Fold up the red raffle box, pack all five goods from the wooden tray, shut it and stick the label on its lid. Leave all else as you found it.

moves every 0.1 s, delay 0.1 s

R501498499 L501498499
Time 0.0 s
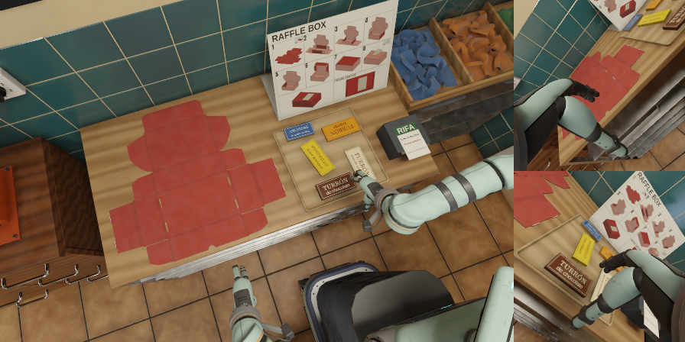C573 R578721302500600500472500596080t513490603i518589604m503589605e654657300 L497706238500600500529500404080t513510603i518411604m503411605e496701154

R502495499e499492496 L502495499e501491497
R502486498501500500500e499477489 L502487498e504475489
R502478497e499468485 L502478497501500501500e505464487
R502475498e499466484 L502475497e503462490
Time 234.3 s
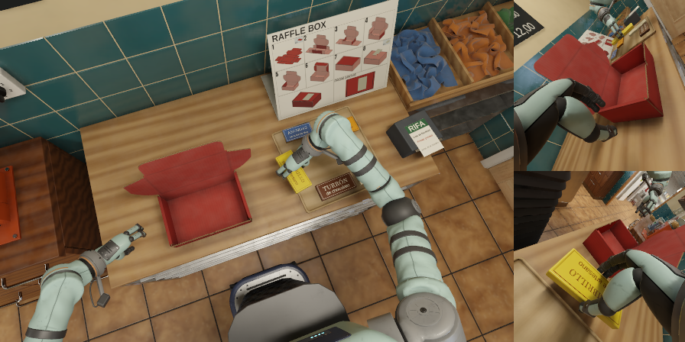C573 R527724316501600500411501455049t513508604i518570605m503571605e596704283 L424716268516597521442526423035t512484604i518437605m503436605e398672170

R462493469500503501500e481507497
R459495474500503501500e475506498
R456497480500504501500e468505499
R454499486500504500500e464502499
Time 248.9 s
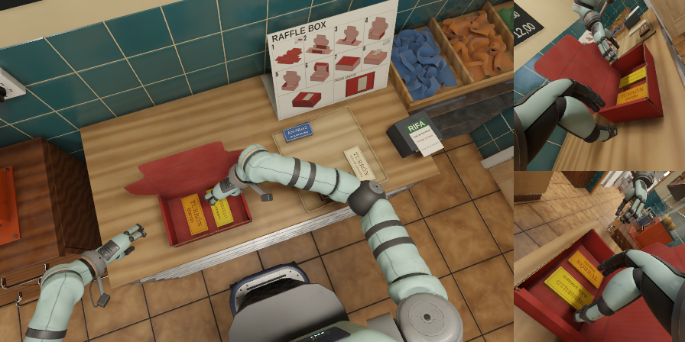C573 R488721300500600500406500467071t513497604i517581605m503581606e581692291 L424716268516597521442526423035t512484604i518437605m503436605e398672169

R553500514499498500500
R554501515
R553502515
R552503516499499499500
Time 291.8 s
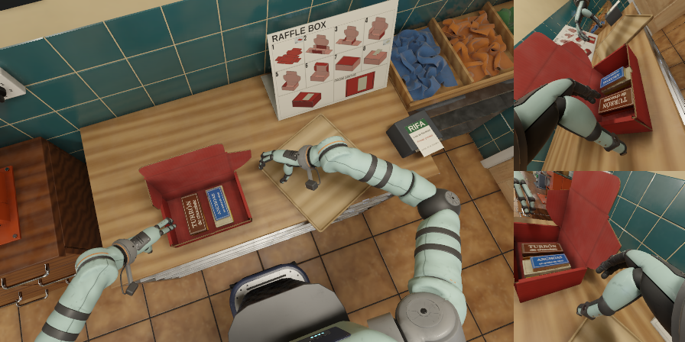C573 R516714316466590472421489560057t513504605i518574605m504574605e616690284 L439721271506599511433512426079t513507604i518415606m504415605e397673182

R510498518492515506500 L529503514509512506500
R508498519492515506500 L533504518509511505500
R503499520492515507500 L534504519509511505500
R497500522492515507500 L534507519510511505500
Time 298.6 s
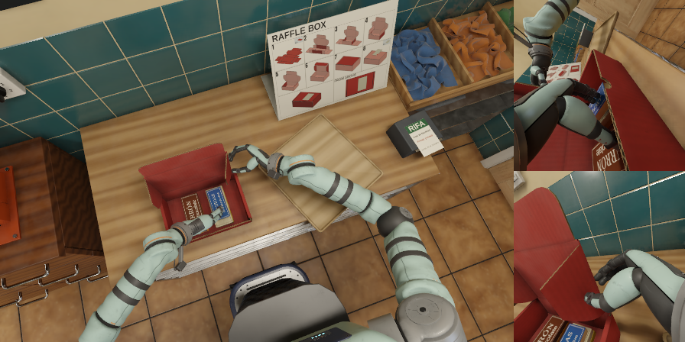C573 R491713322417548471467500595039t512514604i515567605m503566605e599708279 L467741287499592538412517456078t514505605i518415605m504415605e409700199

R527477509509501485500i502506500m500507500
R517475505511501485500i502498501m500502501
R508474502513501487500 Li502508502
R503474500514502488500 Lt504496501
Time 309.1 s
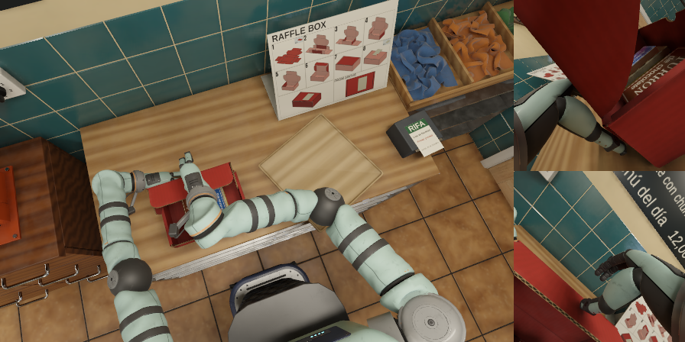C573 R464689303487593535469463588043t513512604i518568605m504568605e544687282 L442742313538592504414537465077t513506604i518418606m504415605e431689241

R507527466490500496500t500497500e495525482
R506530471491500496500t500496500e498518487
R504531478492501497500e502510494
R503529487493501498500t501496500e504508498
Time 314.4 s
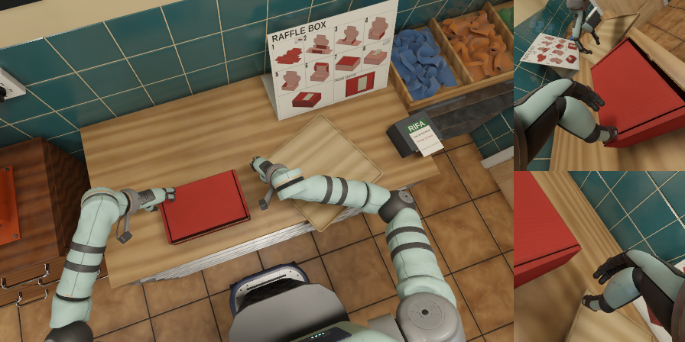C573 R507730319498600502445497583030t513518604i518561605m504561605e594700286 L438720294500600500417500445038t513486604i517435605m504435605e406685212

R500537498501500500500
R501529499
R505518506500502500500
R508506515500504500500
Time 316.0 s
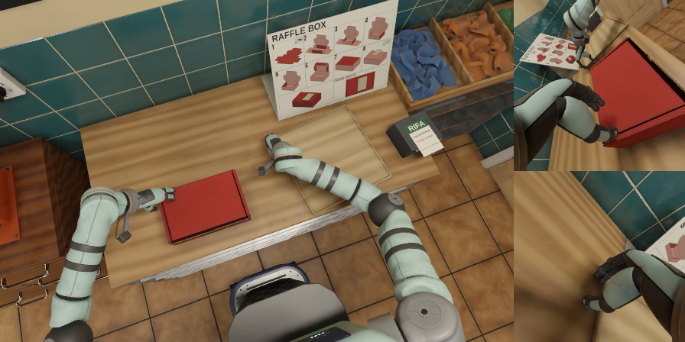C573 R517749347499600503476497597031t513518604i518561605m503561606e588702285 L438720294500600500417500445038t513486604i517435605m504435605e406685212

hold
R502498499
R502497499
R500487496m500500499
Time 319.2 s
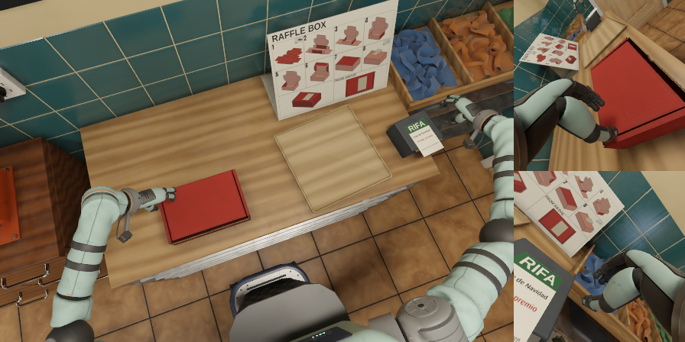C573 R654723366488595529469469590031t513518604i518561605m503561605e642681266 L438720294500600500417500445038t513486604i517435605m504435605e406685213

R500536500
R498524499
R497507499
R498499499
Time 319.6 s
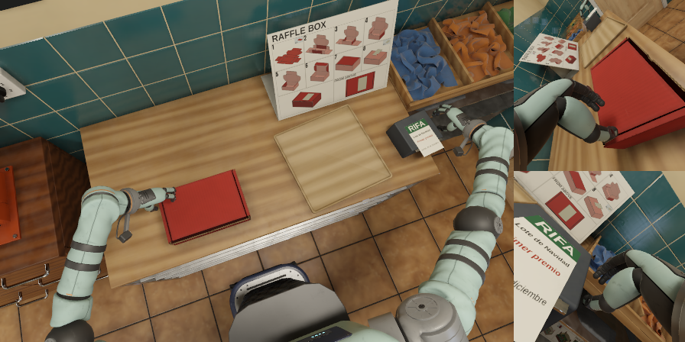C573 R655737367489595529469469590031t513518604i518561605m503561605e633686273 L438720294500600500417500445038t513486604i517435605m504435605e406685213

hold
hold
hold
hold
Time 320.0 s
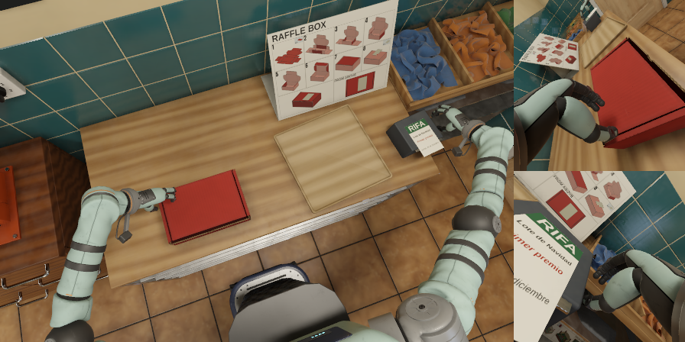C573 R655738367489595529469469590031t513518604i518561605m503561605e633686274 L438720294500600500417500445038t513486604i517435605m504435605e406685213

R493498496
R487498494500501500500
R484498492
R484498492500501500500
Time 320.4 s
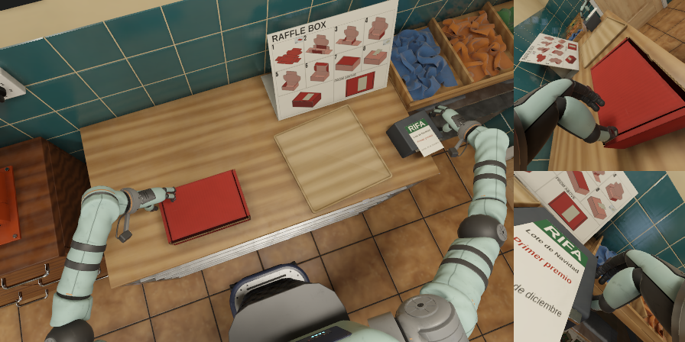C573 R652738366490595529470469590030t512518604i518561605m503561605e637688268 L438720294500600500416500445038t513486604i517435605m504435605e406685213

R482498492500502500500
R478497492501502500500t506499501
R476497492501502500500t508499501i501499500
R477497492500502500500t510499501i502499500e508493491
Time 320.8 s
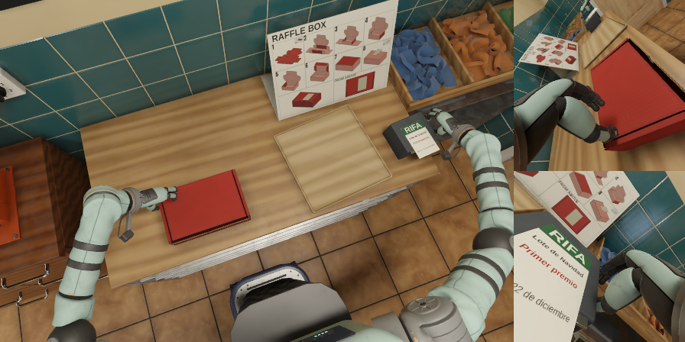C573 R647738364491595529472469591030t507518604i516561605m503561605e643688260 L439720295500600500416500445038t513486604i517435605m504435605e406685213

R483498494t511499501e505494496
Rt511500500
R496498499501501500500t510500500i502500500
hold
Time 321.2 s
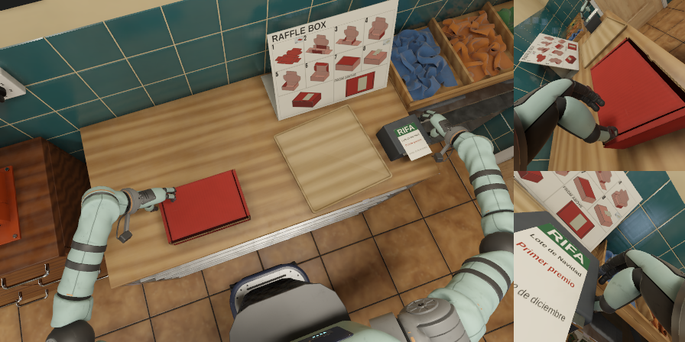C573 R642738362491595529473470591031t511517604i517560605m503561605e646686258 L438720294500600500417500445038t513486604i517435605m504435605e406685212

Rt509501500i501501500
R497497498
R505496494502500500500
R513494488504500500500
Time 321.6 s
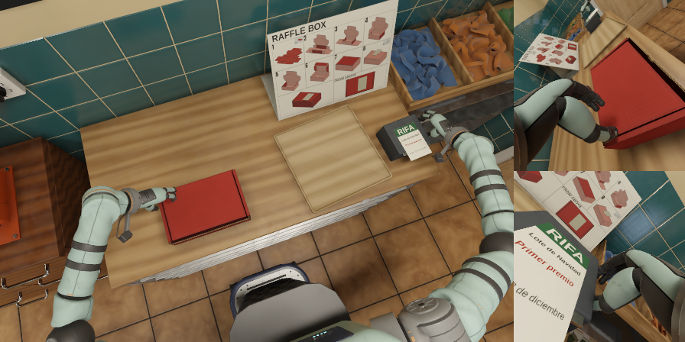C573 R643737362490595530473468591030t516518604i519561605m503561605e646687257 L438720294500600500417500445038t513486604i517435605m504435605e406685212

R517492474508500502500
R518491462512500503500t500499500i499500500
R517492458514499504500t494500500
R514493458514498505500t493500500
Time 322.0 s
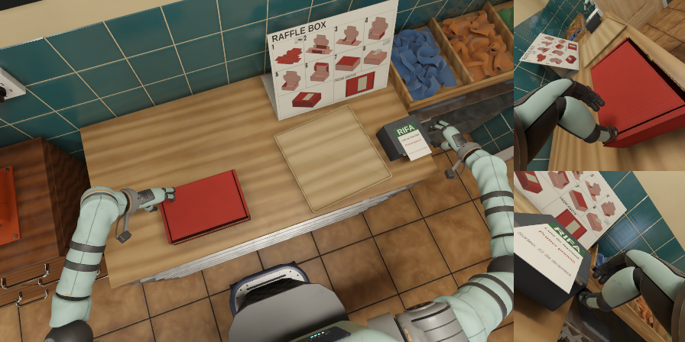C573 R650734348486588545474453585030t518518604i518561605m503561605e651693239 L438720294500600500417500445038t513486604i517435605m504435605e406685212

R508494460514497505500
R500495462514496505500
R488497465513495505500
R477499471512495504500e481526471
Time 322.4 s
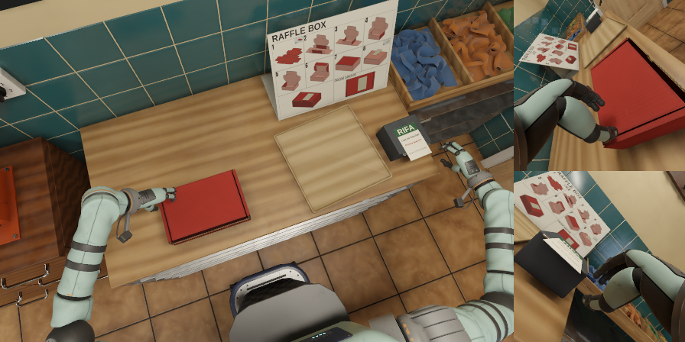C573 R649732332477577560474436572030t513518604i518561605m503561605e646706221 L438720294500600500416500445038t513486604i517435605m504435605e406685213

R469500485509496503500e483521482
R467501497506497503500e486517494
R479502502e491510500
R493500501e496503501
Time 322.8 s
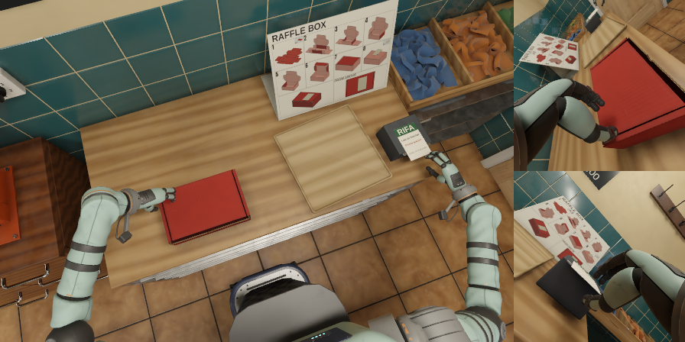C573 R638732328472570566473429565030t513518604i518561605m503561605e642712216 L438720294500600500416500445038t513486604i517435605m504435605e406685213

Re499500500
hold
hold
hold
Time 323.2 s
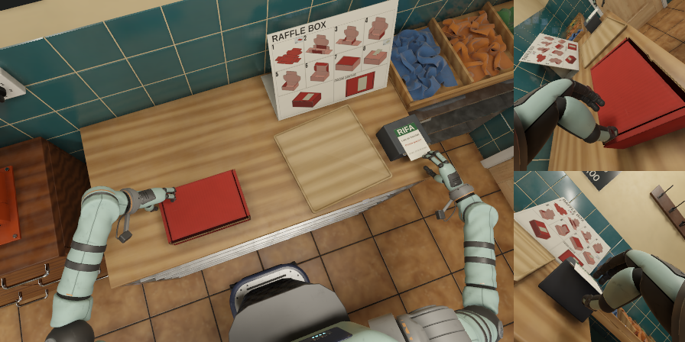C573 R637732329472570566473428564030t513518604i518561605m503561605e641713216 L438720294500600500417500445038t513486604i517435605m504435605e406685213

R499498499
R498498499
hold
hold
hold
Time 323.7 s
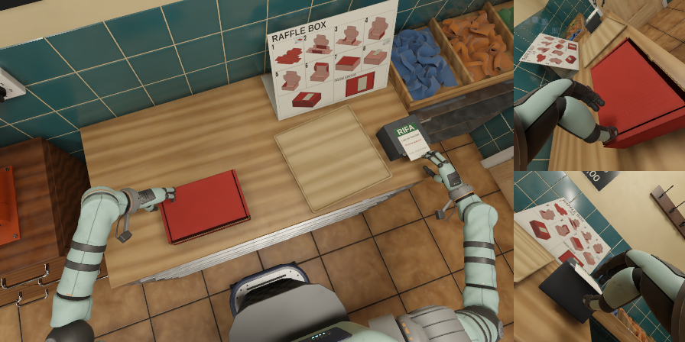C573 R637732329472570566473428564030t513518604i518561605m503561605e641713216 L438720294500600500416500445038t513486604i517435605m504435605e406685213

R496500507501501500500
R492501515
R492500516500501500500
R495499512
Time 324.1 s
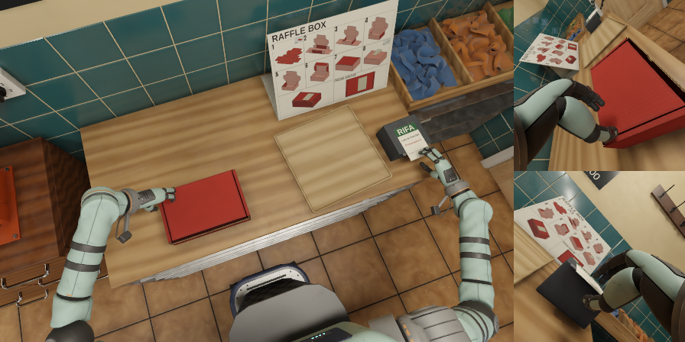C573 R635733333472569567474428564030t513518604i518561605m503561605e640714219 L438720294500600500417500445038t513486604i517435605m504435605e406685213

R496499509
R496498508
R498498504
hold
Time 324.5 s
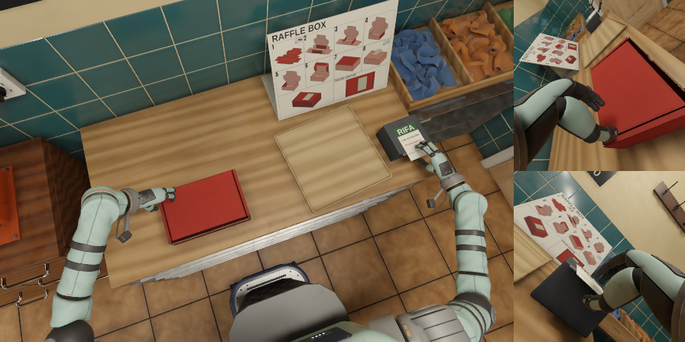C573 R633733338473569567474428564030t513518604i518561605m503561605e639714223 L438720294500600500416500445038t513486604i517435605m504435605e406685213

hold
Rt500502500i500498500m500498500
Rt500504500i500496500m500495500
Ri500496500
Rt499504500i500496500m500495500
Rt499504500i500496500m500495500
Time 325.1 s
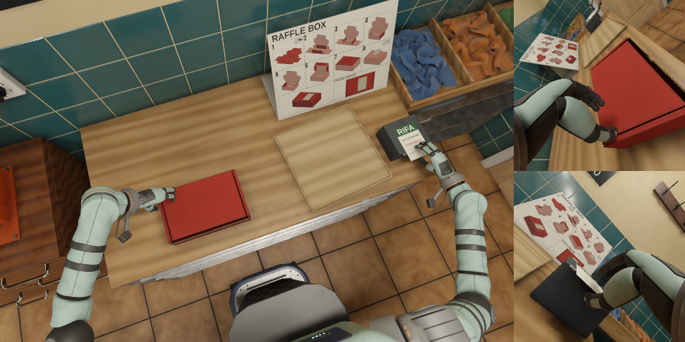C573 R633733338473569567474428564022t513522604i518557605m503556605e639714224 L438720294500600500417500445038t513486604i517435605m504435605e406685213

Ri500496500m500495500
Rt500503500i500496500m500495500
Rt500503500i500496500m500495500
Rt500504500i500496500m500495500
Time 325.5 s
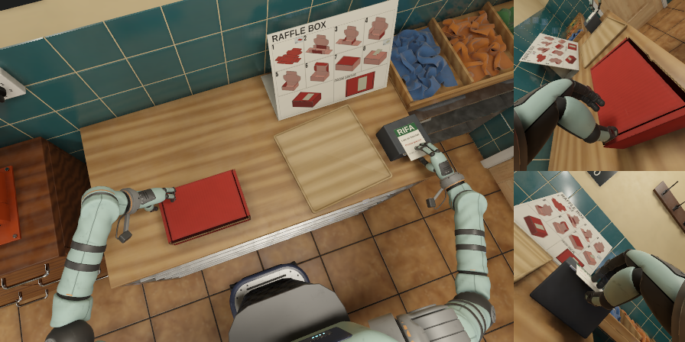C573 R633733338473569567474428564013t513525604i518552605m503550605e639714224 L438720294500600500416500445038t513486604i517435605m504435605e406685213

Rt500504500i500495500m500495500
R500498499t500499500i500495500m500500499
R501493496i500495500m500500499
R502486493i500495500
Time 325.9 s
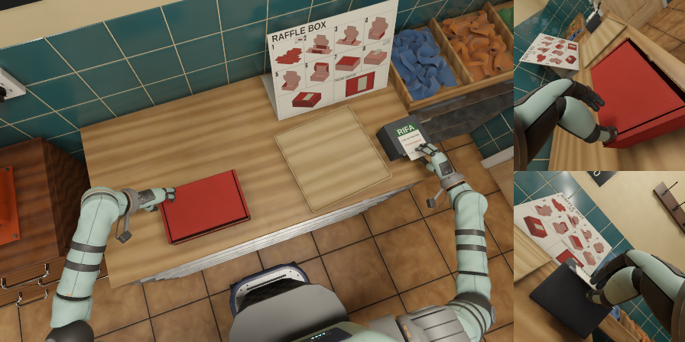C573 R633732337473569567474428564009t512526604i518547605m503549605e640713223 L438720294500600500416500445038t513486604i517435605m504435605e406685213

R504479490t500499500i500495500
R505474488t501508498i500496498m500498499e516482488
R504472487t500503500i500498500m500498500
R504469488t500505500i500499500m500496500
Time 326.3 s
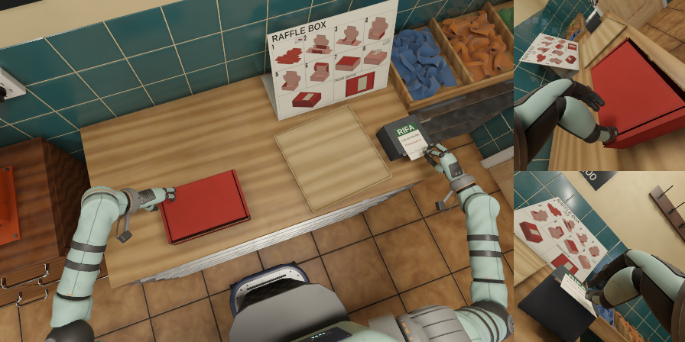C573 R635722333473570567474428565002t513530604i518542605m503548605e646706217 L438720294500600500416500445038t513486604i517435605m504435605e406685213

R503464493m500496501
R501463496t500504501m500496501
R500475498t500504500m500496500
R499491499t500505500
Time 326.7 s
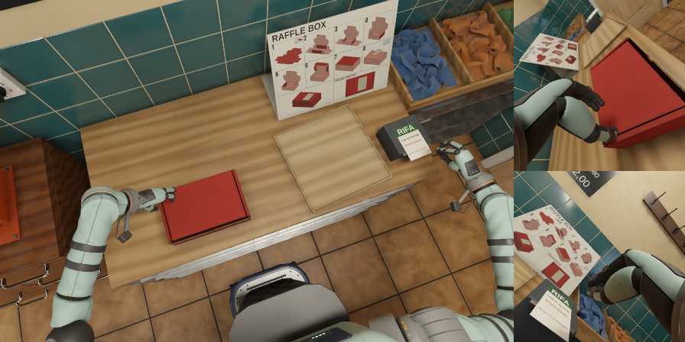C573 R636709331473570566474428565000t513532605i518542606m503544606e652698215 L438720294500600500416500445038t513486604i517435605m504435605e406685213

Rt500505499i500497499m500498499
Rt501512496i499492497m500496498
R500502499t502514494i499490496m500495498
R501517498t501507496i499497498m500501499
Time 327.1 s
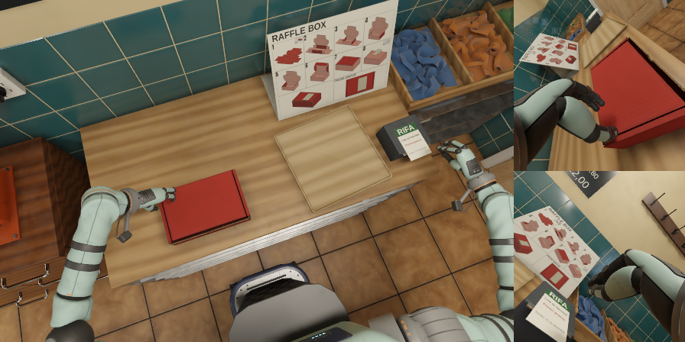C573 R636709331473569567474428565000t512535604i518541605m503541605e652697215 L438720294500600500416500445038t513486604i517435605m504435605e406685213

R502534497t501492500i500510501m500510501e484525500
R501542497t501483501i500518500m500516501
R500542498t501482501i501516501m500517501
R497534504i500512500m500513500
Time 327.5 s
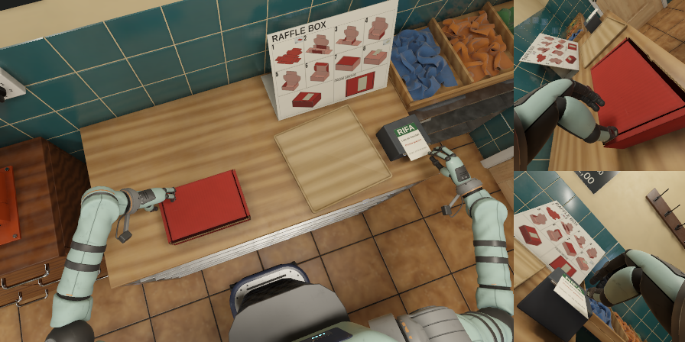C573 R637724330473569567474428564012t513527604i518552606m503551605e646706215 L438720294500600500417500445038t513486604i517435605m504435605e406684213

R494523511t500494500
R493512514
R494503514
R496498508
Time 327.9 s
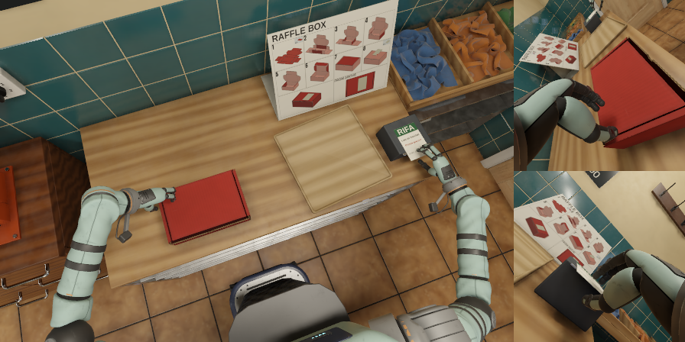C573 R634734335472569567474428564030t513518604i518560606m503561605e639714221 L438720294500600500417500445038t513486604i517435605m504435605e406685213

hold
R500498499
hold
R500498499t500503500i500496500m500497500
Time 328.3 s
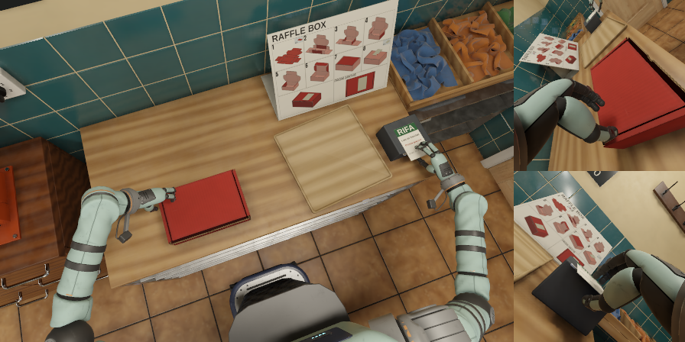C573 R633734337473569567474428564031t513517604i518560606m503561605e639714223 L438720294500600500416500445038t513486604i517435605m504435605e406684213

Rt500506500i500493500m500495500
hold
Rt500505500i500493499m500495500
Rt500504500i500493499m500495500
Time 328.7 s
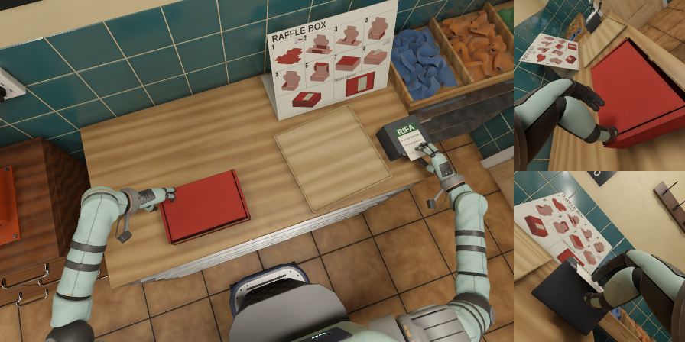C573 R633734337473569567474428564019t513523604i518554606m503556605e639714223 L438720294500600500416500445038t513486604i517435605m504435605e406685213

Rt500503500i500494500m500495500
Rt500504500i500496500m500495500
Rt500504500i500501500m500495500
Rt500504500m500495500
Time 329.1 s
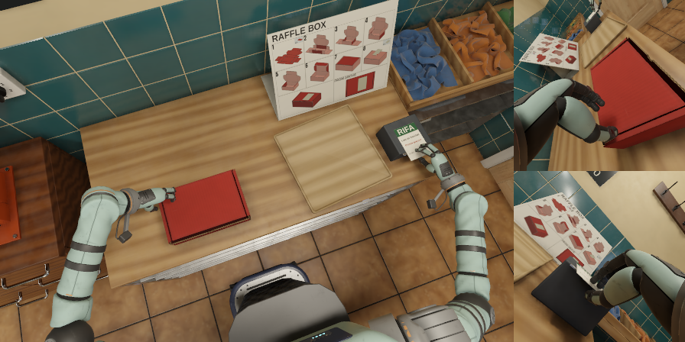C573 R633733337473569567474428564010t513527604i518550606m503551605e639714223 L438720294500600500417500445038t513486604i517435605m504435605e406684213

Rt500504500m501500500
Rt500505500
Rt500506498i500496499m501497498
Rt500506498i500494499m500495499
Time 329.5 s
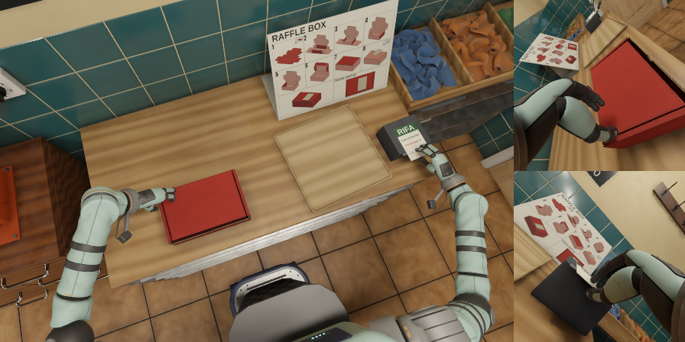C573 R634733337473569567474428564009t513530605i518551605m504552606e639714223 L438720294500600500416500445038t513486604i517435605m504435605e406685213

hold
Rm500495499
Rt500504498i499496498
R499498500t501505498i499495498m500495498
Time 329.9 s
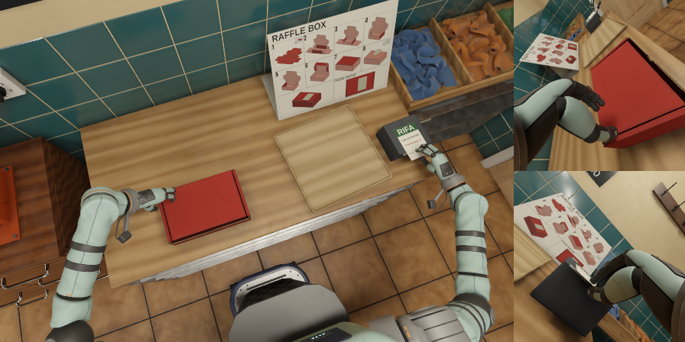C573 R634733337473569567474428564005t513532604i518549605m503551606e639714223 L438720294500600500416500445038t513486604i517435605m504435605e406685213

R499497500t501506498
R499496500t501506498i500494498m500495498
R499495501t501507498m500495498
R499494501t501507498i500494498
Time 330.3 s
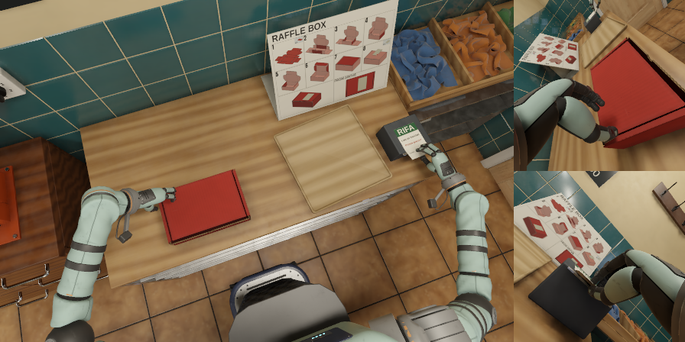C573 R633732337473569567474428564000t513535603i518546604m503547605e640713223 L438720294500600500416500445038t513486604i517435605m504435605e406685213

R499495500t501508497i500494497
Rt501508497i499493497m500496498
R500497499t502509497i499492497
Rt502510496m501495498
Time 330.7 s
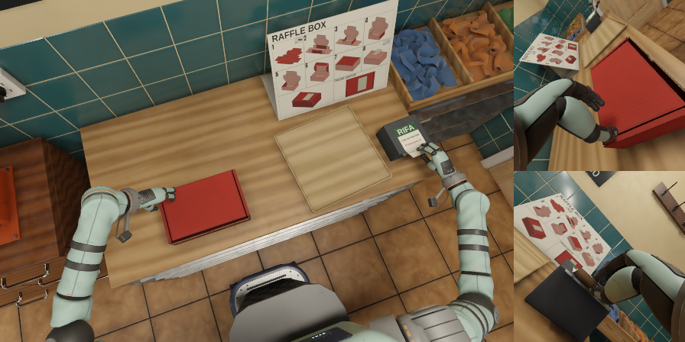C573 R633731338473569567474428564000t513536602i517546604m503546604e640713223 L438720294500600500417500445038t513486604i517435605m504435605e406685213

R500498499i500491497
R500498499t502512495i500490496m501494498
R499494500i500489495m500494497
R498489501t502514494i499489495m500494497e509491501
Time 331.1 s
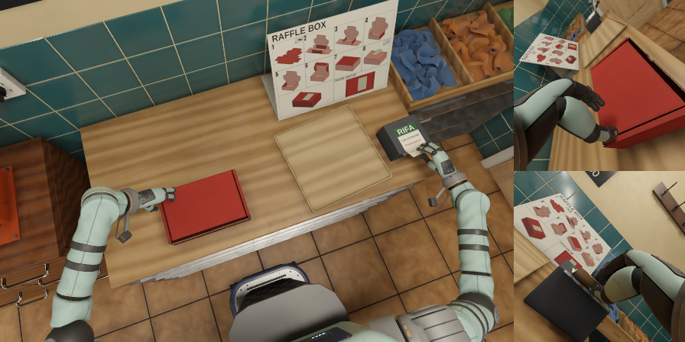C573 R633730338473569567474428564000t513536602i518545604m504545605e641712223 L438720294500600500417500445038t513486604i517435605m504435605e406685213

R498485502t502515494i499488495m500493497e511489501
R498483502t502516493i499488494
R498480502t502517492i499486493m500493496
R498478502t502518491i498485493m500492496
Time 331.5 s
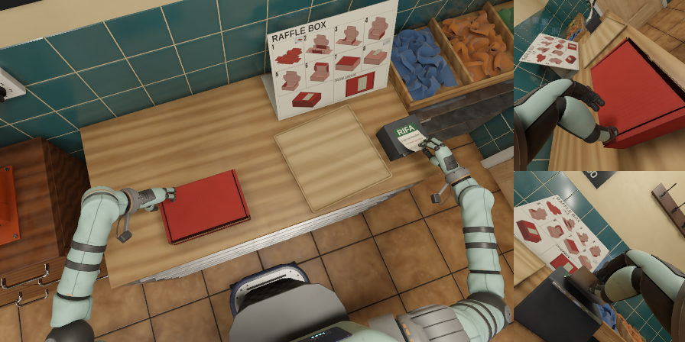C573 R632724339473569567474428565000t514537603i519544604m504545605e644709224 L438720294500600500416500445038t513486604i517435605m504435605e406685213

R499476502
R500475501
R501473497
R502474493
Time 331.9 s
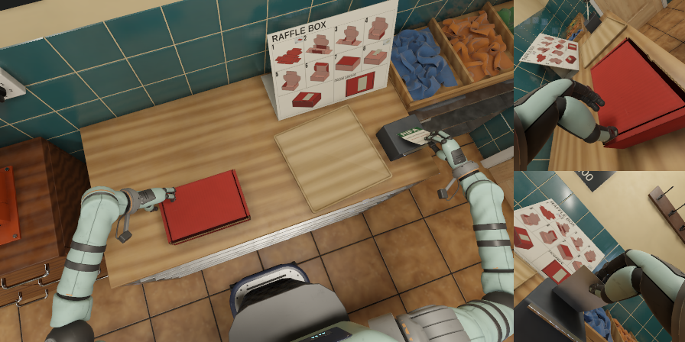C573 R632713340473570567474428565000t513537603i518544605m502545605e651699224 L438720294500600500416500445038t513486604i517435605m504435605e406685213

R501483494
hold
hold
hold
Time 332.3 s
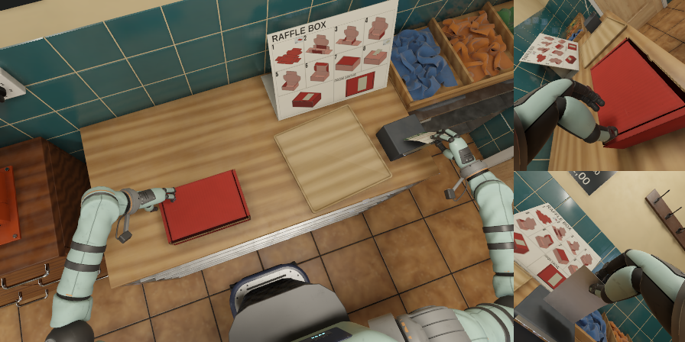C573 R633709339473569567474428564000t513537603i518544605m502545605e652696223 L438720294500600500417500445038t513486604i517435605m504435605e406685213

R479490494498501499500
R458483489497502498500
R447487487498501499500e522414518
R444494489498501500500t503519491i499485492m502492496e508423533 Le501501500
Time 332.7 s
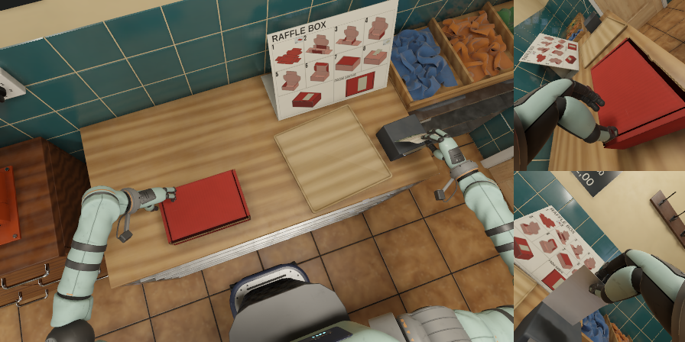C573 R618705336475572565474431567000t513537603i518544605m502545605e660672226 L438720294500600500416500445038t513486604i517435605m504435605e406685213

R444498491
R446499493498501500500
R448498494499501500500e486479541
R450498496499502499500e490512531
